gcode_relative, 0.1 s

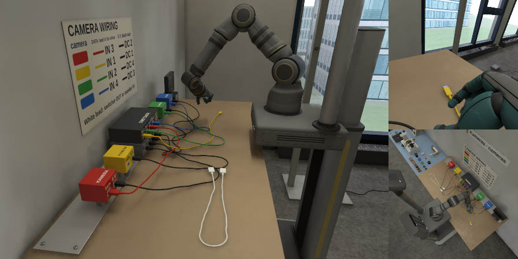R 404 -177 90, 28 -51 -81, -88 -48 0, 17, tips 13 18 104, 13 60 105, 5 36 62. Base. Camera 272 1054 495, 13 -90 -41, -99 -14 1

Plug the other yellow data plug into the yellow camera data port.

G91 G1 X-7.3 Y-7.3 Z-3.1 A0.0 B0.0 C-4.0 S17.5
